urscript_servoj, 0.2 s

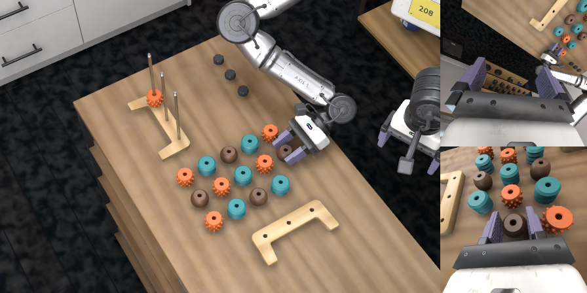R joints 63 36 -116 120 -7 -107 -56, 445 -200 27, 83 -36 -42, -40 -92 0, 44. L joints 92 24 -65 96 94 -115 73, 508 89 385, 0 0 -100, 0 -100 0, 94. Torso joints 356. Camera 1292 206 1516, -44 -31 -85, -58 81 0
servoj([1.1040, 0.6311, -2.0290, 2.0975, -0.1182, -1.8597, -0.9814]) # right
rq_move(135) # right
servoj([1.5997, 0.4195, -1.1395, 1.6733, 1.6484, -2.0082, 1.2768]) # left
rq_move(0) # left
set_torso([0.356])

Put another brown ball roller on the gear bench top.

servoj([1.1036, 0.6315, -2.0289, 2.0961, -0.1184, -1.8568, -0.9799]) # right
rq_move(112) # right
